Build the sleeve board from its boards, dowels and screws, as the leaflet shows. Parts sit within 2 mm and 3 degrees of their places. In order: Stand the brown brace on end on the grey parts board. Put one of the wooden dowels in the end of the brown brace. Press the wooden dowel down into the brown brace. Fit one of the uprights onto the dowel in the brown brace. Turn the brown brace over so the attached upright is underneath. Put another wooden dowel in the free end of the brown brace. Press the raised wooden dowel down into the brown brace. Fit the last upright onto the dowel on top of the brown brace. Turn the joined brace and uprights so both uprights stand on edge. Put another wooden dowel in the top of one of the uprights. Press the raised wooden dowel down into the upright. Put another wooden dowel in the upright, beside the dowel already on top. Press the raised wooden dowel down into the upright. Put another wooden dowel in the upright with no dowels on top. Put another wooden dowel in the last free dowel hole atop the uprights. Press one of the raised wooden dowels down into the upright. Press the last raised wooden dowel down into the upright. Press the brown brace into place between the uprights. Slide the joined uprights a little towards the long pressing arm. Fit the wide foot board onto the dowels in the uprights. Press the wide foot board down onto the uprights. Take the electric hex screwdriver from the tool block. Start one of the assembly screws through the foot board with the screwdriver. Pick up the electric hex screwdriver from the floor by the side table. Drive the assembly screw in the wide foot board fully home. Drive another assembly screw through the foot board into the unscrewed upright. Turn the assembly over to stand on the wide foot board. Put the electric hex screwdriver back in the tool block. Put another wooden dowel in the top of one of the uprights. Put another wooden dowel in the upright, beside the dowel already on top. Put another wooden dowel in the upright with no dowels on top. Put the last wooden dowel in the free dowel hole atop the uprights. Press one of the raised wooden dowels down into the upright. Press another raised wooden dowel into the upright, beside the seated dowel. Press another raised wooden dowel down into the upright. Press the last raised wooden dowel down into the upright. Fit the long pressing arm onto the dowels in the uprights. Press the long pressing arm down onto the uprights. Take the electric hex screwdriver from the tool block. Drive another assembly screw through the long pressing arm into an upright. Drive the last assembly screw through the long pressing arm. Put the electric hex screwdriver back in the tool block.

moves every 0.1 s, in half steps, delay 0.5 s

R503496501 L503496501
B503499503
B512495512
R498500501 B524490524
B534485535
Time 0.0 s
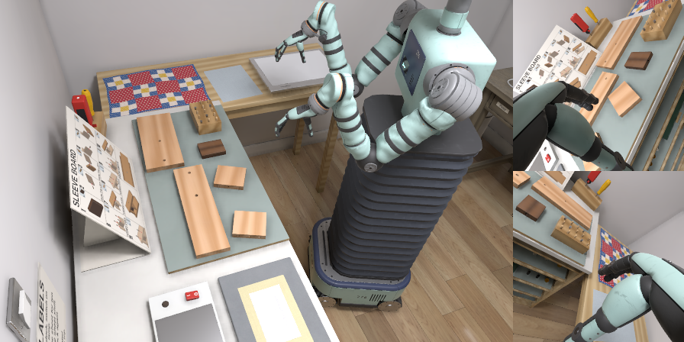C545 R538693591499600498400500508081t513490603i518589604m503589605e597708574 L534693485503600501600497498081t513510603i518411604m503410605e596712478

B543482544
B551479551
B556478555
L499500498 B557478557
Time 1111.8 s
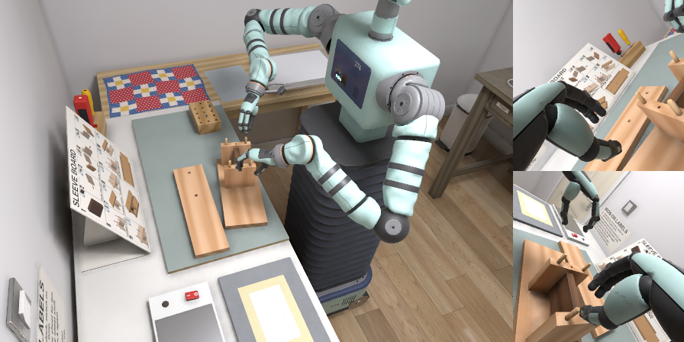C545 R497711507494594467449469420020t512523604i520556605m506555605e506668612 L501707459469594516594532490036t513485605i518436606m504436605e592701404

Rt525513497i502523500m500510503
Rt540529487i503546491m500537503
Rt539543473i502551483m499561489
Rt517549463i500540480m498560479
Rt494542467i500523483m498539478
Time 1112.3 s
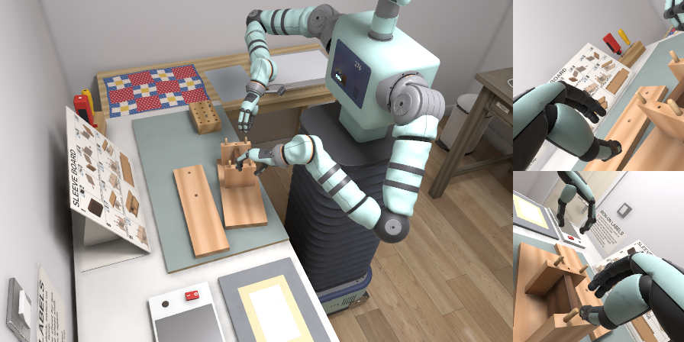C545 R497711507493594466449467421020t513523604i520556605m506556605e506668613 L501707459469594516594532490036t513485605i518436606m504436605e592701404

Rt490524480i499508493m499510493
Rt496508492i498498502m499500500
Rt498495503i494477517m499476514
Rt495482510i492451523m499440511
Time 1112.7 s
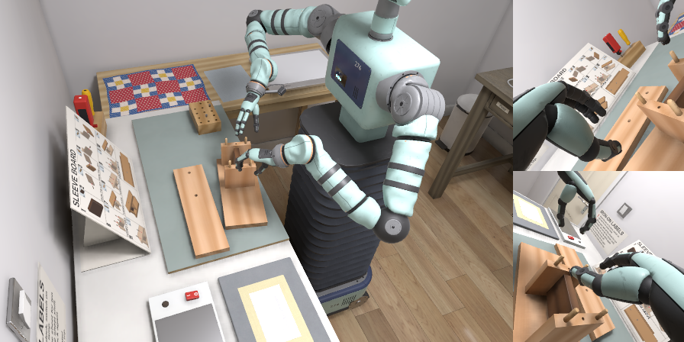C545 R497711507493594466449467421035t559562582i523608593m505611600e506669613 L501707459469594516594532490036t513485605i518436606m504436605e592701404

Rt485470511i495432515m501419482
Rt475462502i498447505m502436459
Rt475467497i500470498
Rt483480495i500491498
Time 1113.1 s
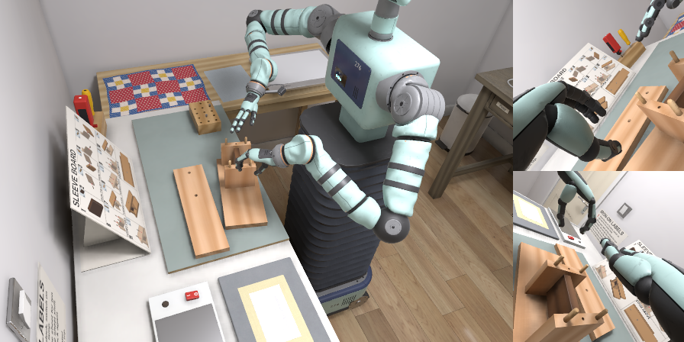C545 R497711507493594466449467421014t549583566i518605595m503612599e506668613 L501707459469594516594532490036t513485605i518436606m504436605e592701404

Rt491490498i500496499
Rt496497497i500499500
Rt499499499i500498499
R503502501t499499499
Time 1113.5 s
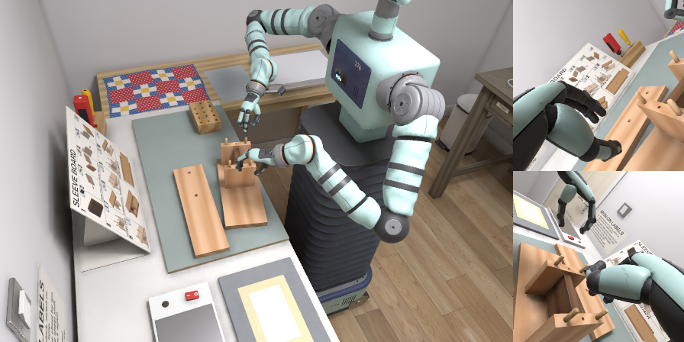C545 R497711507493594466449467421000t525545571i515542605m505537565e506669613 L501707459469594516594532490036t513485605i518436606m504436605e592701404

R502506499t498499499
R503510498i500501500
R504514500t499500498i500501500
R503514501i500501500
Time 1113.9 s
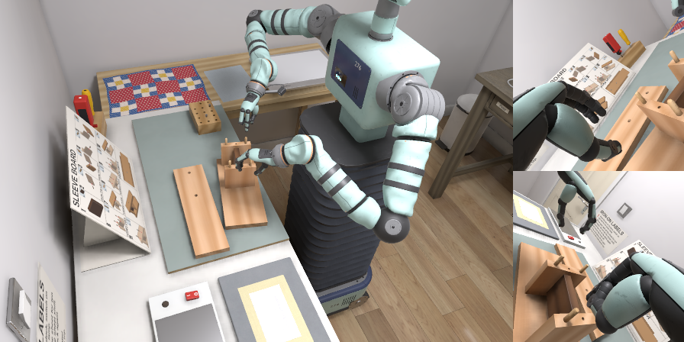C545 R497711507493594466449467421000t520538570i514541605m505536563e506668613 L501707459469594516594532490036t513485605i518436606m504436605e592701404

R503510501i500501500
R503506501i500501500
R503502501i499503501
hold
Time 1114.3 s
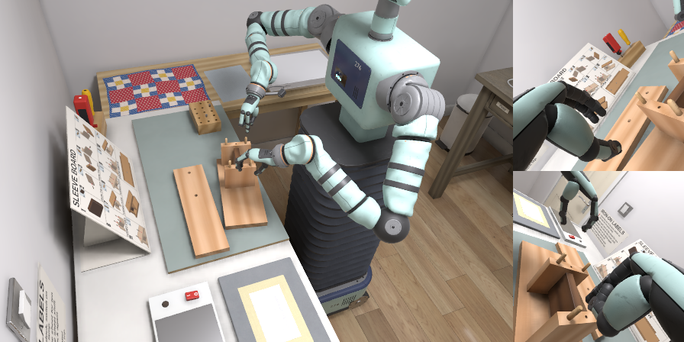C545 R497713507493594466449467421000t518536569i515538604m505536563e507671613 L501707459469594516594532490036t513485605i518436606m504436605e592701404

Ri499504501
Ri500501500
Ri500501500
hold
